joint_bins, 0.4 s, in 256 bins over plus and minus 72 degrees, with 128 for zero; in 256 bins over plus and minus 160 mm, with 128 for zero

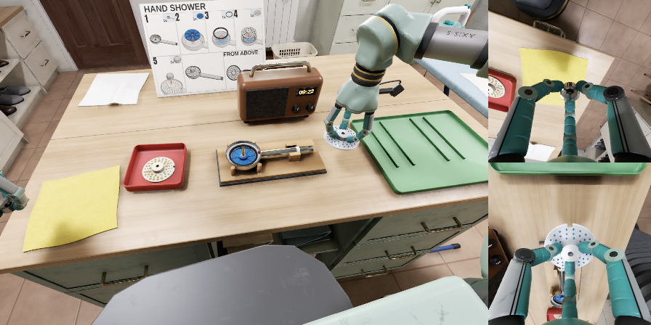R joints 108 62 -110 102 -115 102 42, 470 -382 115, 0 0 -100, -81 59 0, 27, tips 0 -21 147, 21 12 147, -17 10 146. L joints 89 65 -78 112 -130 124 136, 435 352 140, 0 0 -100, -67 74 0, 24, tips 0 20 147, 17 -9 146, -18 -10 147. Torso joints 362. Base. Head -15 50. Camera 100 -20 532, 62 -17 -77, -26 -97 0

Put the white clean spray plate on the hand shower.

124 113 133 129 130 127 145 22 128 128 128 128 128 128 128 128 128 128 128 128 128 128 128 128 16 128 128 128 128 128 128 128 128 128 128 128 128 128 128 128
